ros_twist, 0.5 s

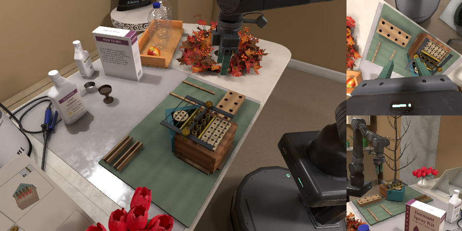R 417 -231 275, 1 0 -100, 6 100 0, 60. Camera 610 354 671, -3 -69 -73, -100 7 -2

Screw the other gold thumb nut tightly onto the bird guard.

twist: {linear: {x: -0.003, y: -0.005, z: 0.004}, angular: {x: 0.00, y: 0.00, z: 0.00}}
gripper: {position: 0.060}
